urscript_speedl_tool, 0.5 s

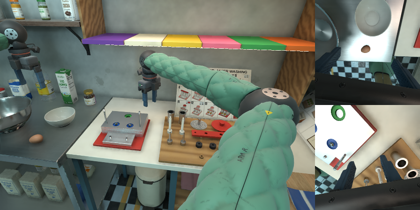R -35 391 731, 0 100 0, 64 1 77, 54. L -555 281 689, 0 100 0, 95 0 -32, 110. Base. Camera 551, 0 49 87, 100 -1 0

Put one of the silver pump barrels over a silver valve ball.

speedl(in_tool([-0.097, 0.155, 0.066, 0.00, 0.00, 0.50]), a=5) # right
rq_move(131) # right
speedl(in_tool([0.000, 0.000, 0.000, 0.00, 0.00, 0.00]), a=5) # left
rq_move(0) # left
set_base([0.000, 0.000, 0.000])
